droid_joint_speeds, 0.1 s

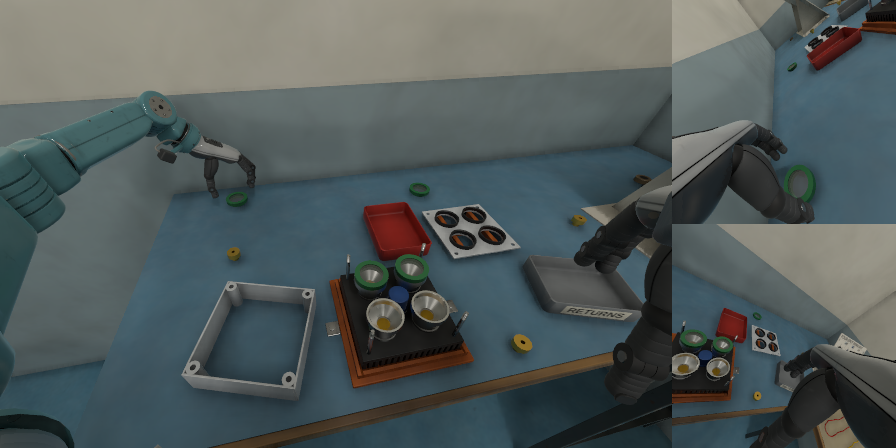R joints 119 28 -62 133 86 -115 99, 399 -92 251, 0 0 -100, 100 0 0, 96, tips 15 -12 123, 21 106 124, 4 106 125. L joints 92 67 -76 54 113 -64 -51, 595 533 52, 0 -1 -100, -86 51 0, 74, tips 15 -2 125, 21 -91 126, 4 -91 125. Torso joints 179. Base. Camera 201 39 439, 67 35 -66, 46 -89 0

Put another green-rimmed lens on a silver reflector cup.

[0.00, 0.00, 0.00, 0.00, 0.00, 0.00, -0.01, 0.00, 0.000, 0.000, 0.000, 0.000, 0.000, 0.000, 0.000, 0.000, 0.000, -0.03, -0.06, 0.01, -0.09, 0.02, 0.01, -0.06, 0.23, 0.000, 0.000, 0.000, 0.000, 0.000, 0.000, 0.000, 0.000, 0.000, 0.000, 0.000, 0.000, 0.00]
